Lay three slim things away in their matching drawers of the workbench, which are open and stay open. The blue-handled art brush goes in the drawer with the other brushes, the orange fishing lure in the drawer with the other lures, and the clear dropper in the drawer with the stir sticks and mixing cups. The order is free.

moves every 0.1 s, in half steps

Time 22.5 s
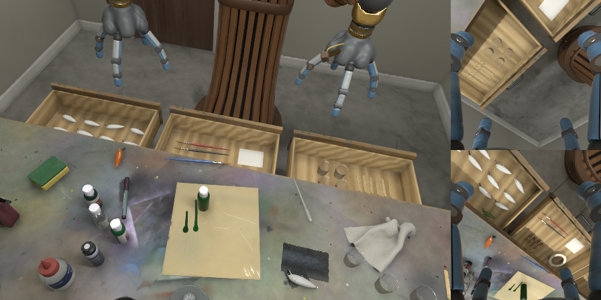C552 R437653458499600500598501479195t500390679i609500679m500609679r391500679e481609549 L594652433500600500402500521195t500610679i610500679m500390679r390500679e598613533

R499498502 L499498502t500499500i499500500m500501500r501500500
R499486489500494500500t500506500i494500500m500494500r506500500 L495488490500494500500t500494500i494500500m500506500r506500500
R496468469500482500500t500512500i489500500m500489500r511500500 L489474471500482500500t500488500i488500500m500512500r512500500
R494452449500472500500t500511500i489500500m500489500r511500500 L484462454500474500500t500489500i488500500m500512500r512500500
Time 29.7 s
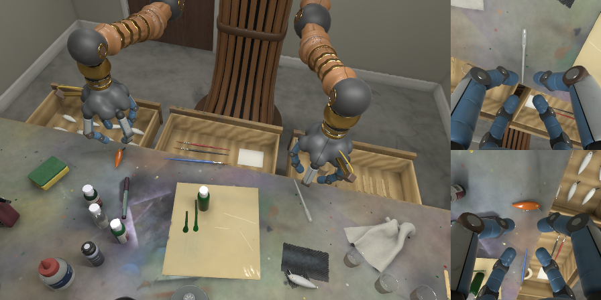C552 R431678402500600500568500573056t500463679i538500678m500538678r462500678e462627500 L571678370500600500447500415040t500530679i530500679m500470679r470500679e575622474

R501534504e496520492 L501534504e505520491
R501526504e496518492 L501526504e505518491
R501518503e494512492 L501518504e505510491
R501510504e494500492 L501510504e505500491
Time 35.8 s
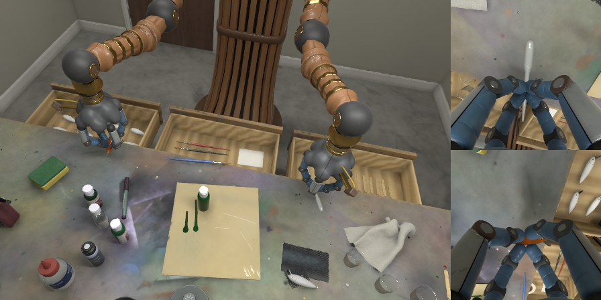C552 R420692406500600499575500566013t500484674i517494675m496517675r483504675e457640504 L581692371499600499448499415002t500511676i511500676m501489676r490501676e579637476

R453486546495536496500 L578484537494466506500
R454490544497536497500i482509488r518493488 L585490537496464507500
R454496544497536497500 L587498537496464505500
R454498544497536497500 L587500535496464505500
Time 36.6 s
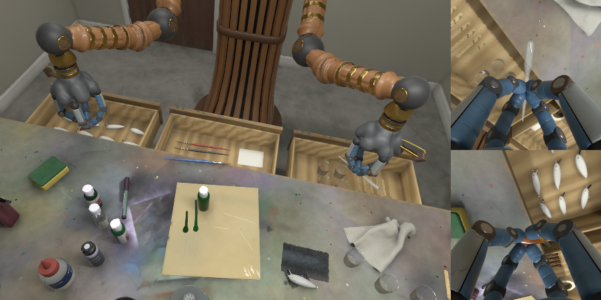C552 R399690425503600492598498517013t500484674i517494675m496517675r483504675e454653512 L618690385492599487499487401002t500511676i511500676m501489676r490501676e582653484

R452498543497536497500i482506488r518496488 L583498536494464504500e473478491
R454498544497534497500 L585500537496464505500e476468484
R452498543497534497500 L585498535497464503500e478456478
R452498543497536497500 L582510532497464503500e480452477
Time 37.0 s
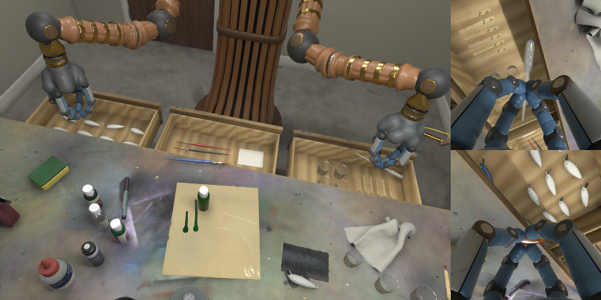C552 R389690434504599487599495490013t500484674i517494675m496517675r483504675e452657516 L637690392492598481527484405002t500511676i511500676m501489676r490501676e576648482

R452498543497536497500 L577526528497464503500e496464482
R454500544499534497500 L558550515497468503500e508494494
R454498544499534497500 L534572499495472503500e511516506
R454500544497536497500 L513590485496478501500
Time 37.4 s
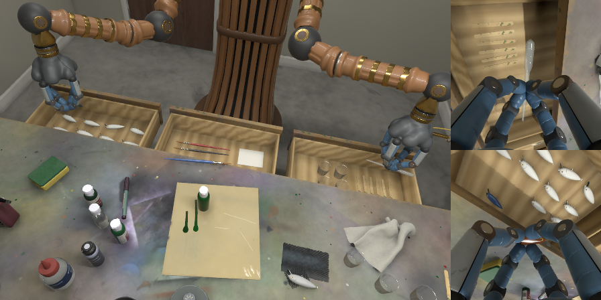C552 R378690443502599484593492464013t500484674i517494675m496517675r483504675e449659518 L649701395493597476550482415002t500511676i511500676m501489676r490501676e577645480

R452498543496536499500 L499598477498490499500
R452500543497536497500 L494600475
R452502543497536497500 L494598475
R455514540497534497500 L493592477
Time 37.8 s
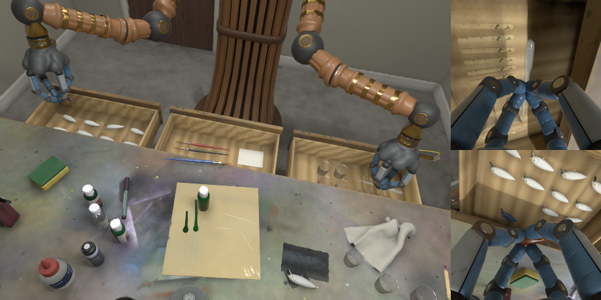C552 R367691452500598481579489440013t500484674i517494675m496517675r483504675e447661521 L649723389494597476554483418002t500511676i511500676m501489676r490501676e582650482

R460526533497534497500 L494580479
R465540522497536497500 L493568483
R476550509496536499500e509508503 L494556485
R488560498496528499500e514508503 L493542489
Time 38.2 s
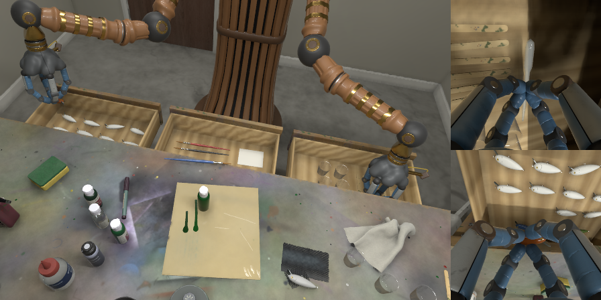C552 R359700457497598479560485421013t500484674i517494675m496517675r483504675e447663523 L648738385494597476554483418002t500511676i511500676m501489676r490501676e588653483

R495568490498516499500 L496530492
R497568489 L497518495
R499562489499502502500
R501542492 L499500502
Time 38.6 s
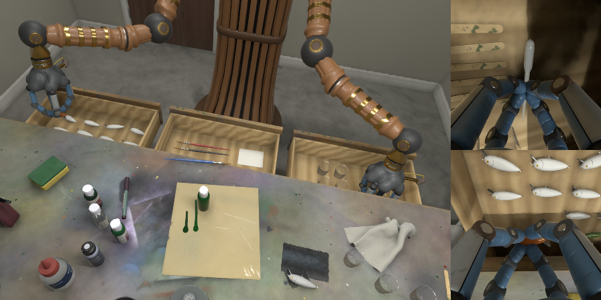C552 R358714454496598479554484417013t500484674i517494675m496517675r483504675e447665525 L648743384494597475554482418002t500511676i511500676m501489676r490501676e590654483

R501516496
hold
hold
hold
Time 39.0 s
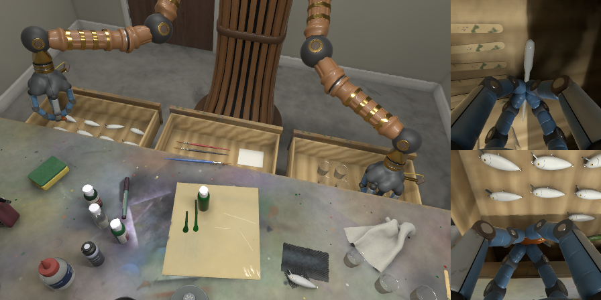C552 R358717453495597478554484417013t500484674i517494675m496517675r483504675e447666525 L648743384494597475554482418002t500511676i511500676m501489676r490501676e590654484

hold
hold
R500500500 L500498500
hold
R502498501
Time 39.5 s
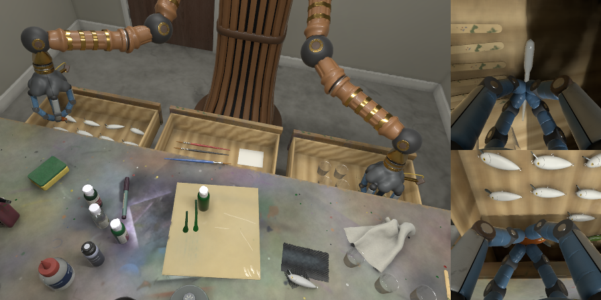C552 R358717453495597478554484417013t500484674i517494675m496517675r483504675e447666525 L648743384494597475554482418002t500511676i511500676m501489676r490501676e590654483

hold
hold
R499520497
R499546491
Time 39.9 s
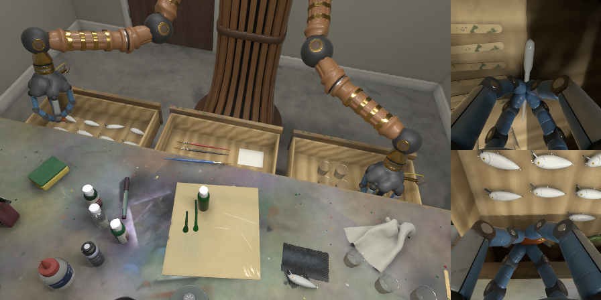C552 R358719452495597478554484417013t500484674i517494675m496517675r483504675e447666526 L648743384494597475554482418002t500511676i511500676m501489676r490501676e590654483

R498562487 L499498502
R498566487
R498564487
R497556489
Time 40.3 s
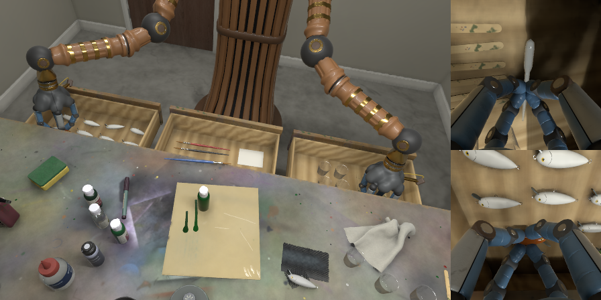C552 R357733449496598479554484417013t500484674i517494675m496517675r483504675e444665527 L648743383494597475554482418002t500511676i511500676m501489676r490501676e590654483

R499546491
R500538494
R501528496
R501518498
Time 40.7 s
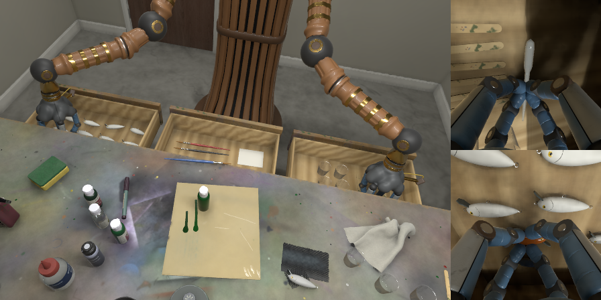C552 R357743447495598478554484417013t500484674i517494675m496517675r483504675e442665527 L648743384494597475554482418002t500511676i511500676m501489676r490501676e590654483

hold
R502500501
hold
hold
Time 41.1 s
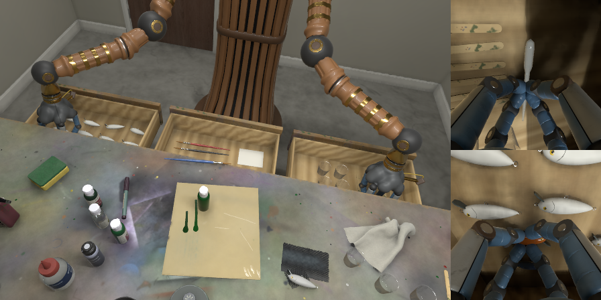C552 R357744447495597478554484417013t500484674i517494675m496517675r483504675e442664527 L648743384494597475554482418002t500511676i511500676m501489676r490501676e590654483

Rt500509494i482504488m504482488 Lt500486491i478500484m499522484
Rt500503497i489504493m504490493r510496493 Lt500492494i486500490m499514490r514499490
Rt500491502i504504500m504505500r495496500 Lt500504500i501500498m499499498r498499498
Rt500484505i515504504m504516504r484496504 Lt500513502i513500502m499488502r487499502
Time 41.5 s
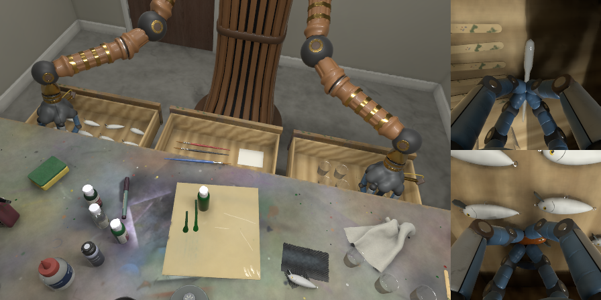C552 R357744447495597478554484417020t500479675i520495675m497519674r481502674e442665527 L648743384494597475554482418006t500513676i512500676m501488675r488500675e590654483

Rt500483505i517504504m504518505r482497505 Lt500513503i513500503m499486503r485499503
Ri514504504m502514504r487499504 Lt500510503i511500503r487500504
Rt500491503i507504502m500506502 Lt500503501m500495502r495500502
Ri505503501m500501500r499500500
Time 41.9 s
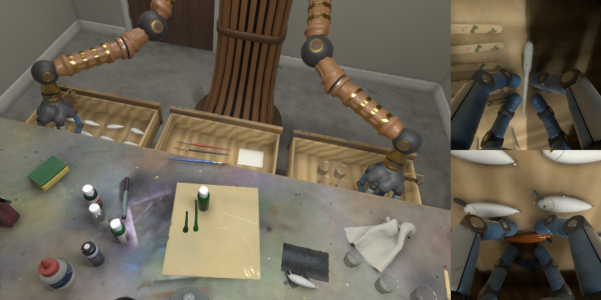C552 R357743446495597478554484417047t500468678i533500678m500535679r466500679e442664527 L648743384494597475554482418029t500525679i524500678m500476678r475500679e590654483

Rt500494503i504502502
Rt500494503
Rt500493502
Rt500493502
hold
R502500507e500494494 L501494503
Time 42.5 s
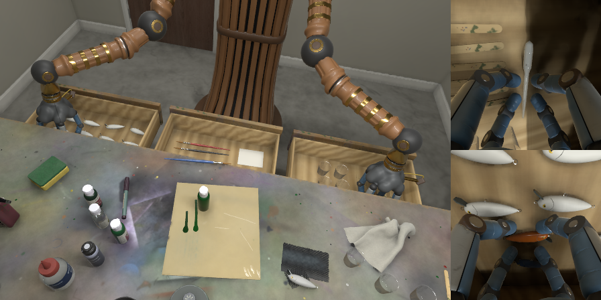C552 R357743446495597478554484417048t500466678i534501679m500534678r466500679e442664527 L648743384494597475554482418029t500525679i524500679m500476679r475500679e590653483

R503478511e509498492 L501472509m500498501
R503448516t500500501i498499500m500498500r502500500 L503444516m500499500
R504418520t500507499i493499499m500496500r504500500 L503420522
R504400525t500508499r504500500 L506406527
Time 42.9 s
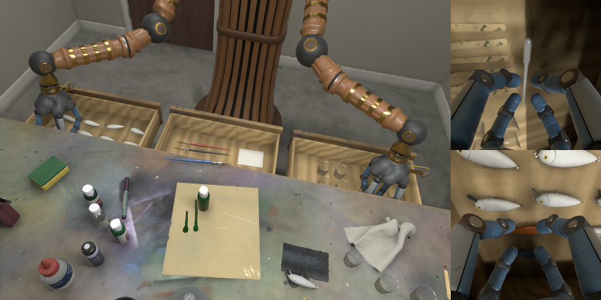C552 R357733449495597478554484417047t500465680i533500679m500532679r468500679e446666526 L648733386494596474554481418030t500525679i525500679m500475679r475500679e585653484

R506394525t500503499i497500499m500499500r501500500 L506400527
R506394525t500508496i488500494m500489495r512500495 L506398527t500503500i503500500m500497500r497500500
R504394525503498499500t500502500i499500500m500498500r502500500e499478478 L506398527t500509500i509500500m500492500r492500500
R507394523505498497500t500504499i494500498m500494498r506500498e496470473 L506400527t500514500i514500500m500487500r487500500
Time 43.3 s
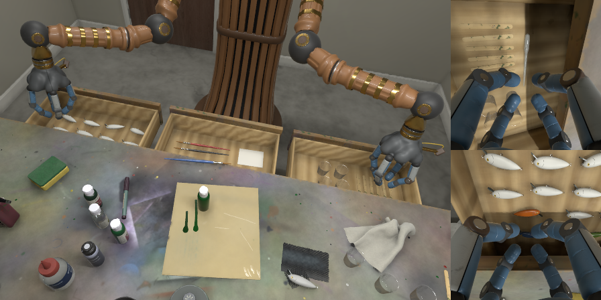C552 R358710454494597478554484417032t500473677i524500676m500525676r475500676e448665525 L649711392495596474554481418037t500529679i528500678m500472679r472500679e578649483

R518392516505498497500t500508497i488500495m500489495r511500495e496470473 L507408523t500516500i517500500m500483500r483500500
R532396511505496497500t500499501i504500502m500503502r497500502e500472475 L508418521t500514500i515500500m500485500r485500500e487452477
R554412495505496497500e515476473 L506430519e482442473
R574432480507498498500t500494503r491500504 L503442516e487454481
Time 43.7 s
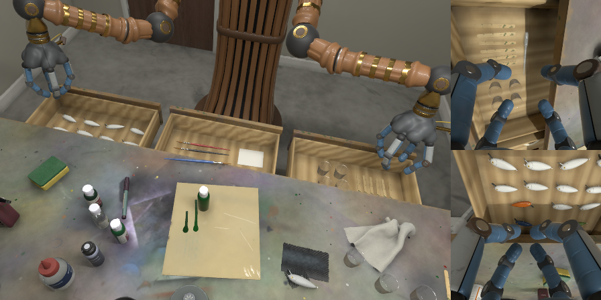C552 R365689456495598480556486418032t500474678i525500678m500525678r475500678e450661520 L651693397494596474554481418072t500546679i545500678m500455679r455500679e573640479

R591458467507498498500 L503468509
R598476459505496497500 L503488505
R599486455505496497500e559490473 L501498503
R599490455505496497500e570482468
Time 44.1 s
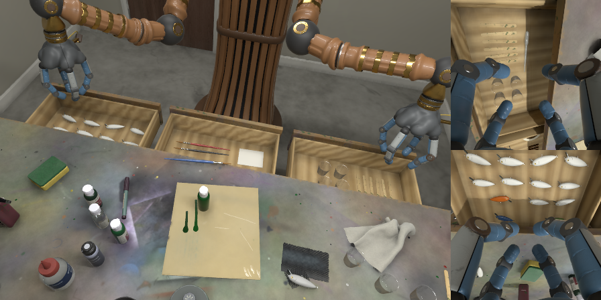C552 R386683447497599484557489419037t500471679i529500679m500528679r471500679e462661516 L651689398494597475554482418075t500547679i547500678m500453679r453500679e573638478

R600490453504496499500e569480470
R597490454506498500500e565478475
R599490457505498497500e559478480
R599490457505496497500e554480482
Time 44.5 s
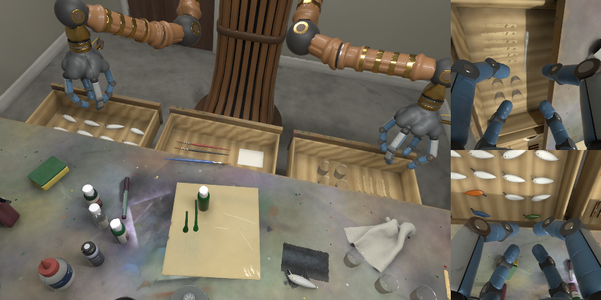C552 R408681437498599487559491419037t500471679i529500679m500528679r471500679e477657511 L651689398494597475554482418075t500547679i547500678m500453679r453500679e573637478

R597490456504496499500e550480483
R597492456504498499500e547480486
R597492456504498499500e542478487
R595490456504496499500e539474485
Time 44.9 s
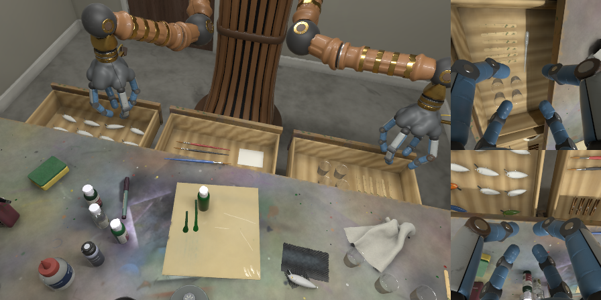C552 R429679427498600491560494420037t500471679i529500679m500528679r471500679e488654508 L651689398494597475554482418075t500547679i547500678m500453679r453500679e573637478

R595490456503496499500e537472485
R597492456503496497500e537470485
R597492456503498497500e535466482
R597490456503498499500e533464484
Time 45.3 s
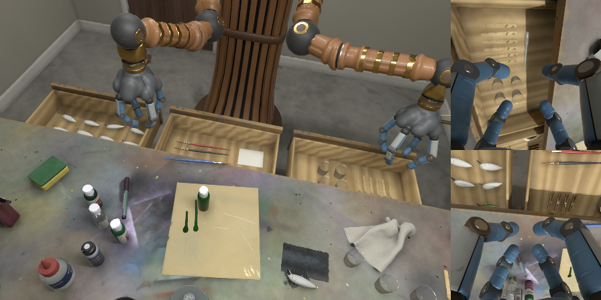C552 R451678416499600494562496422037t500471679i529500679m500528679r471500679e497648505 L651689398494597475554482418075t500547679i547500678m500453679r453500679e573638478

R595490456503496499500e529458482
R596492458504496499500
R594490458503498499500
R592490457503498499500
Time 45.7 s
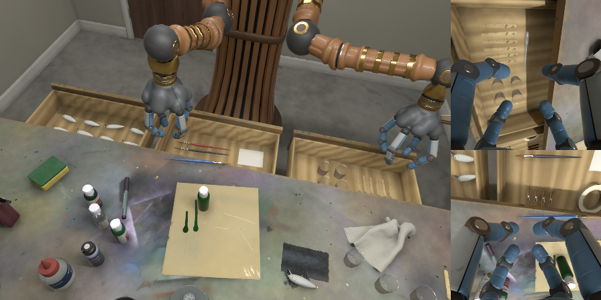C552 R472676406499600497564499423038t500471679i529500679m500528679r471500679e504639502 L651689398494597475554482418075t500547679i547500678m500453679r453500679e573637478

R584492463503496499500
R576492466
R566492471501498498500
R551492479
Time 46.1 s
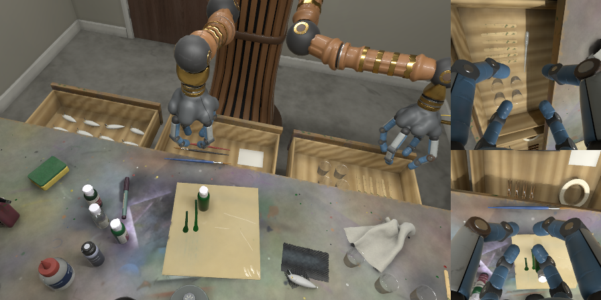C552 R490675397499600500565501424038t500471679i529500679m500528679r471500679e507629498 L651689398494597475554482418075t500547679i547500678m500453679r453500679e572637478

R527494490499500497500
hold
hold
hold
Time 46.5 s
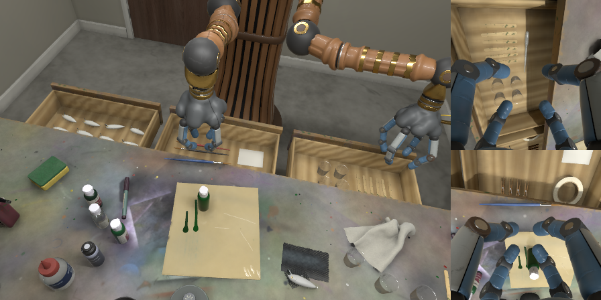C552 R493674395500600500565500424038t500471679i529500679m500528679r471500679e507626497 L651689398494597475554482418075t500547679i547500678m500453679r453500679e572637478

hold
hold
hold
R496498505
hold
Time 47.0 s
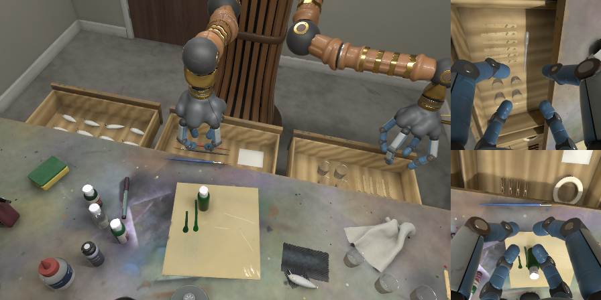C552 R493674396500600500565500424038t500471679i529500679m500528679r471500679e507626497 L651689398494597475554482418075t500547679i547500678m500453679r453500679e572637478

hold
hold
R496526513
R493556521e501530511
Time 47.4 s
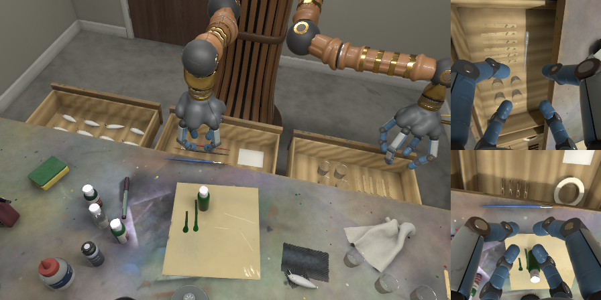C552 R493679397500600500565500424038t500471679i529500679m500528679r471500679e508628498 L651689398494597475554482418075t500547679i547500678m500453679r453500679e572637478

R489578526e501544517
R489582526e498546518
R492582523
R497574516
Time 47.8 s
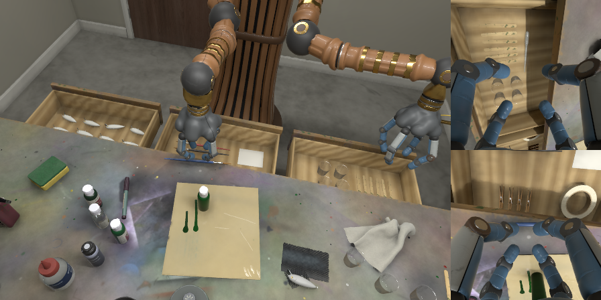C552 R491696401500600500565500424038t500471679i529500679m500528679r471500679e509640503 L651689398494597475554482418075t500547679i547500678m500453679r453500679e572637478

R497562509
R496550505
R497532503
R499522504
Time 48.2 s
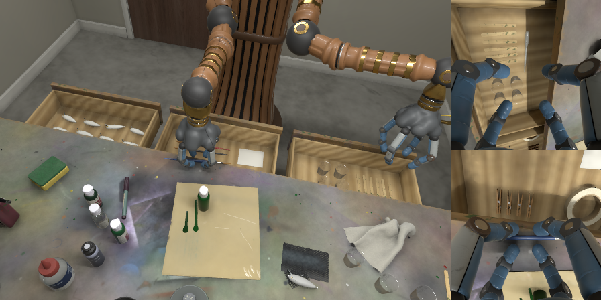C552 R491706401500600500565500424038t500471679i529500679m500528679r471500679e507644505 L651689398494597475554482418075t500547679i547500678m500453679r453500679e572637478

R501510504
hold
R499504504
hold
Rt500501500i497500500m500498501r502500501
Ri491500500m500492501r507500501
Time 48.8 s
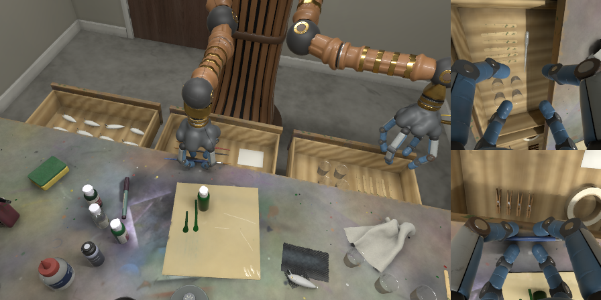C552 R491707401500600499565500424037t500471679i529500679m500528679r472499679e507644505 L651689398494597475554482418075t500547679i547500678m500453679r453500679e573637478

Ri488500500m500488500r511501500
Ri487500499m500487499r513501499
Rt500506498i494500496m500495497r504500497
Rt500513494i485501489m500489491r511500492
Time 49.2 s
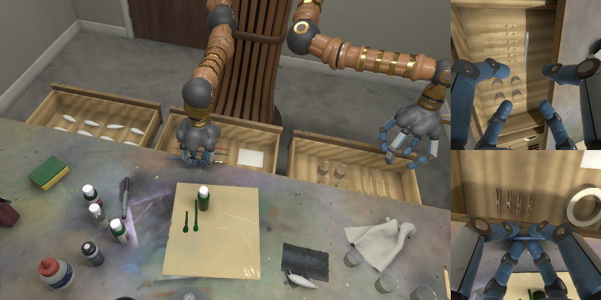C552 R491707402500600500566500424024t500472679i521499681m500515678r484500678e507644505 L651689398494597475554482418075t500547679i547500678m500453679r453500679e573638478

Rt500519490i476501482m500481485r518500486
Rt500518490i474501483m500481487r519500487
Ri478503486m500485490r514501491
R499494496498500499500
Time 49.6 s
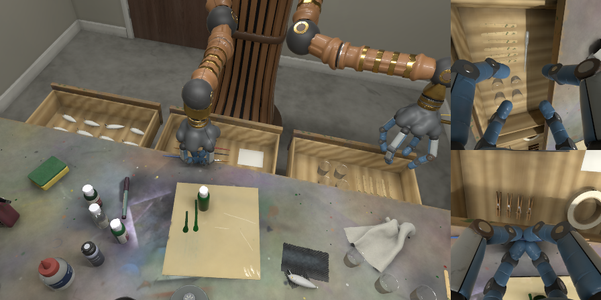C552 R491708403500600501565501424010t500480676i513494674m500509672r489499672e507645506 L651689398494597475554482418075t500547679i547500678m500453679r453500679e572637478

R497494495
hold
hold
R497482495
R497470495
